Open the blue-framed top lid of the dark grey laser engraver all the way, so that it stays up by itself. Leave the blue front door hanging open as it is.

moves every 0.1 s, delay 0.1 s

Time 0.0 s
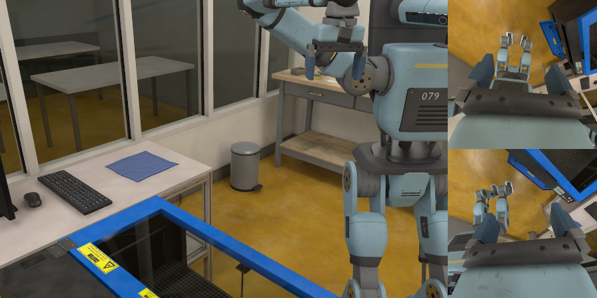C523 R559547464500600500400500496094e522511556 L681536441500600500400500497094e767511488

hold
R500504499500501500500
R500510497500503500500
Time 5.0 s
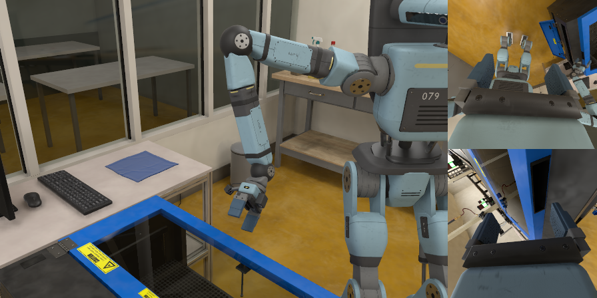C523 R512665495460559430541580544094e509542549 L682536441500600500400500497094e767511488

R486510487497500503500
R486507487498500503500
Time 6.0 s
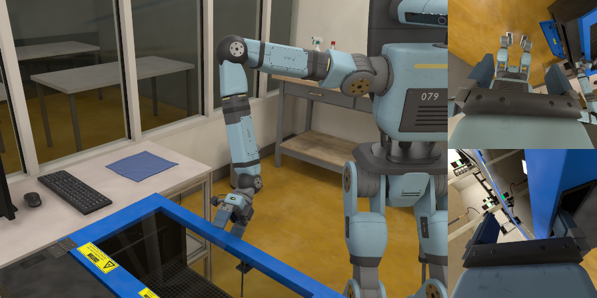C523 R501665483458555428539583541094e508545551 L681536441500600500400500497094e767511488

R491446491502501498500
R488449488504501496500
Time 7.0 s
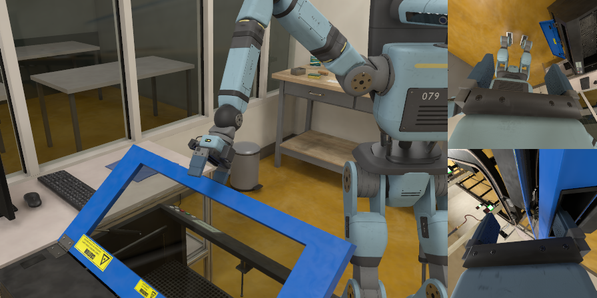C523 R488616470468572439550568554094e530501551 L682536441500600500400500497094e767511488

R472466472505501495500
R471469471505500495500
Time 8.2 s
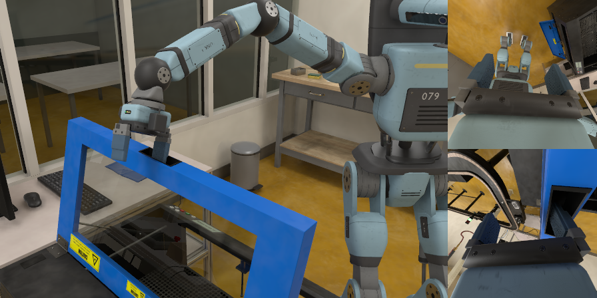C523 R455585434486590458562541567094e524521529 L681536441500600500400500497094e767511488

hold
hold
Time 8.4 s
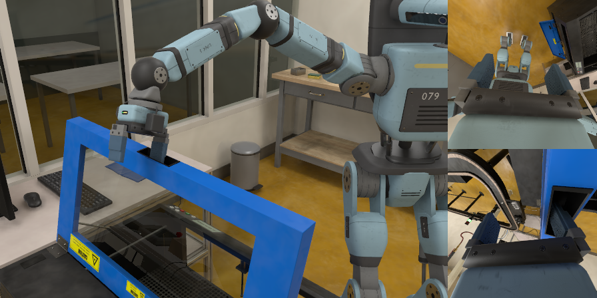C523 R454585434486590458562541567094e524522528 L681536441500600500400500497094e767511488

R503489503
R506478506
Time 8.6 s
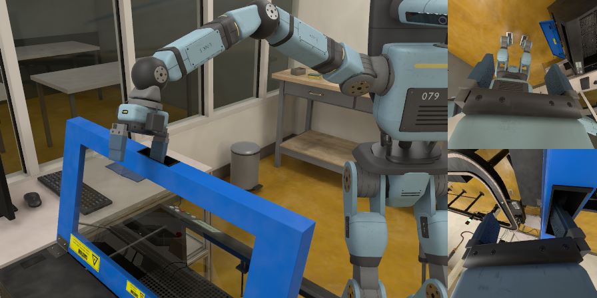C523 R454585434486590458562541567094e524522528 L682536441500600500400500497094e767511488

R511470511e509475514
R516466516e512470519
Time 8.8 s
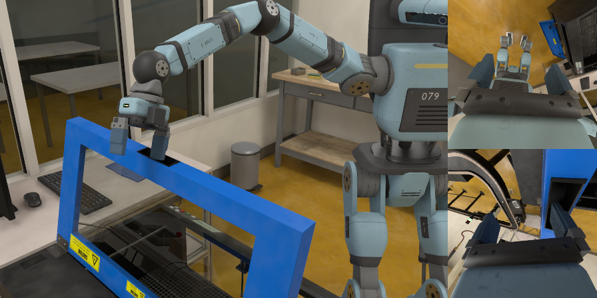C523 R455580435486589457562541566094e525519530 L681536441500600500400500497094e767511488

R521467521
R524473524
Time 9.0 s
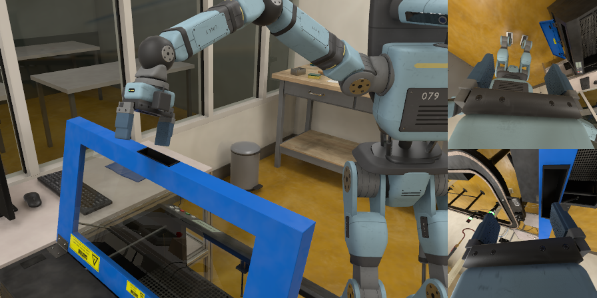C523 R459573438486589457562541566094e527512535 L681536441500600500400500497094e767511488

R526480527
R528487529
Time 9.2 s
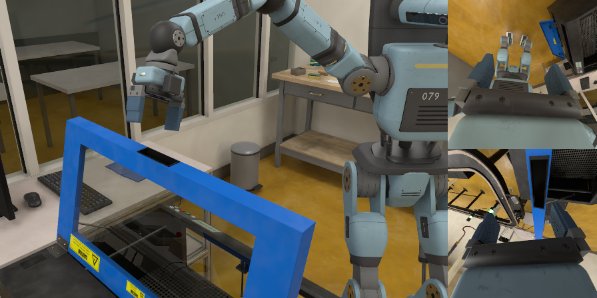C523 R464566444486589457562542566094e530505542 L682536441500600500400500497094e767511488

R527491528
R524494525e509485532
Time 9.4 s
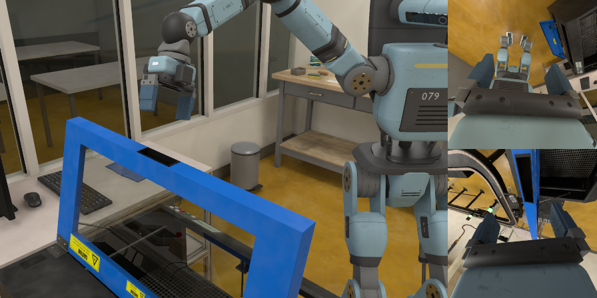C523 R470563450486589457562542566094e533499550 L681536441500600500400500497094e767511488

R519497518e502494529
R513499512e498500522
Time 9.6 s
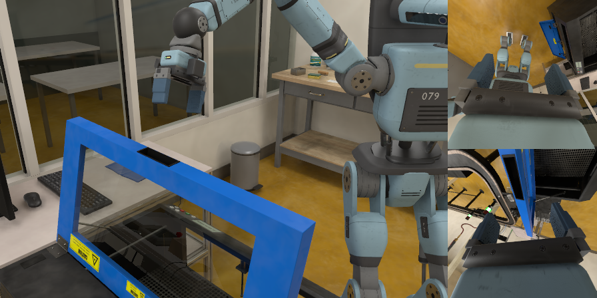C523 R474562455486589457562542566094e535495557 L681536441500600500400500497094e767511488

R506501506e498501512
Re499501504
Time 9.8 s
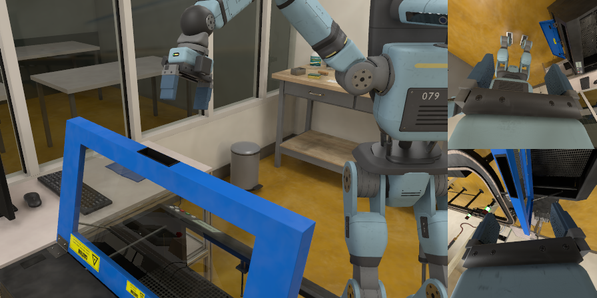C523 R478561459486589457562542566094e534495562 L682536441500600500400500497094e767511488

hold
hold
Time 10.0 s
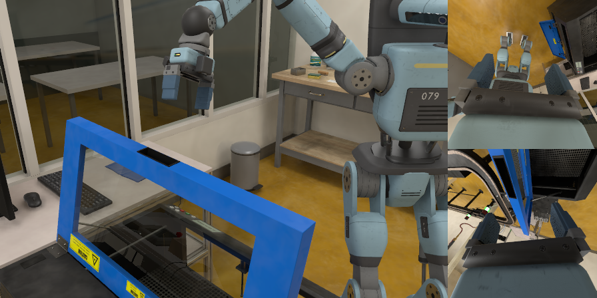C523 R478561460486589457562541566094e534495563 L681536441500600500400500497094e767511488

hold
hold
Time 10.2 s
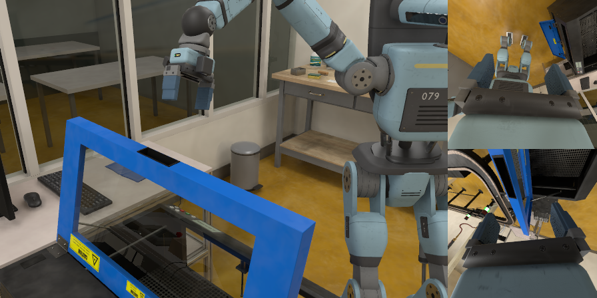C523 R479561460486589458562541567094e534495563 L681536441500600500400500497094e767511488

R500500500500501500500
hold
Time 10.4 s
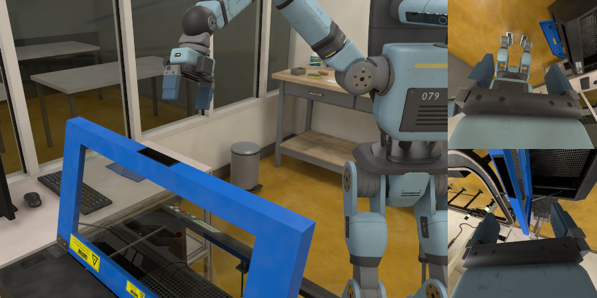C523 R479561460486589458562541567094e534495563 L682536441500600500400500497094e767511488

R500500500500500500500
hold
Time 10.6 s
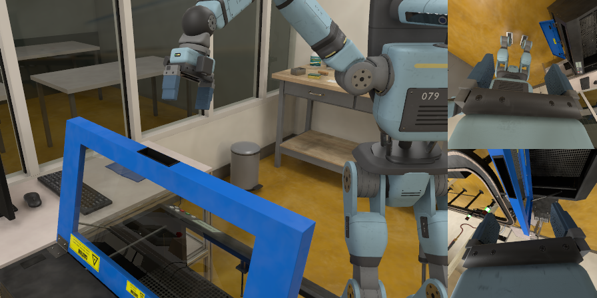C523 R479561460486589458563541566094e534495563 L681536441500600500400500497094e767511488

hold
hold
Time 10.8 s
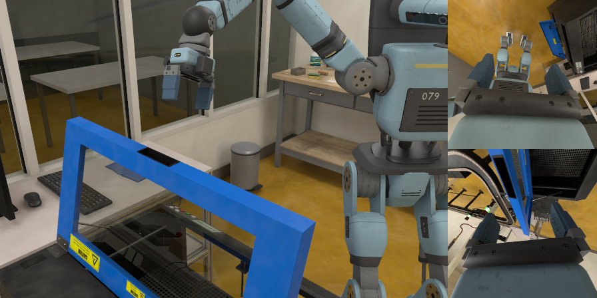C523 R479561460486589458563541566094e534495563 L682536441500600500400500497094e767511488

hold
hold
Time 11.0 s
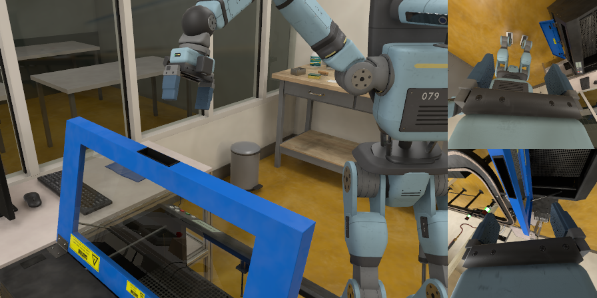C523 R479561460486589458563541566094e534495563 L681536441500600500400500497094e767511488

hold
hold
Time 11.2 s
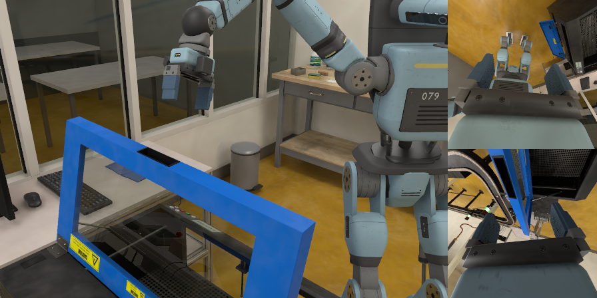C523 R479561460486589458563541566094e534495563 L681536441500600500400500497094e767511488

hold
hold
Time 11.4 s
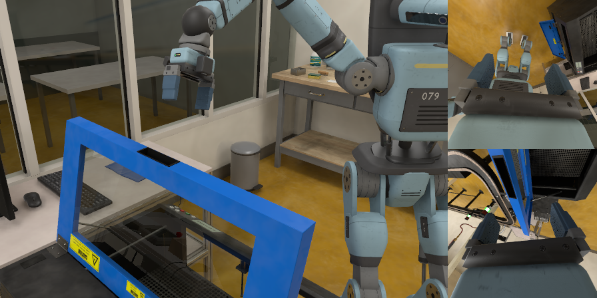C523 R479561460486589458563541566094e534495563 L681536441500600500400500497094e767511488

done
